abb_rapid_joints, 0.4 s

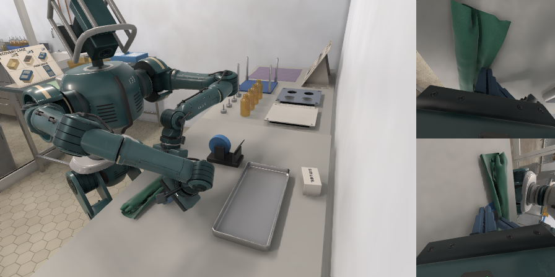R joints 100 9 -129 63 -34 99 123, 416 -98 898, -71 -4 -70, -69 -9 71, 2. L joints 90 22 -97 114 82 -64 11, 369 -45 904, 8 -34 -94, 99 13 3, 2. Torso joints 358. Base. Camera 933 -485 1440, -57 67 -48, 77 63 -5
T_ROB_R: MoveAbsJ [99.6,9.3,-128.9,63.2,-34.0,99.5,122.8], vmax, fine, tool0;
T_ROB_R: g_MoveTo 1.6;
T_ROB_L: MoveAbsJ [90.3,21.7,-96.8,113.9,81.9,-63.8,10.8], vmax, fine, tool0;
T_ROB_L: g_MoveTo 1.7;
Set_torso [357.9];
Set_base [0.0,0.0,0.0];

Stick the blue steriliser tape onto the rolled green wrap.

T_ROB_R: g_MoveTo 3.3;
T_ROB_L: MoveAbsJ [89.8,21.6,-97.1,113.5,81.4,-63.6,10.5], vmax, fine, tool0;
T_ROB_L: g_MoveTo 3.3;
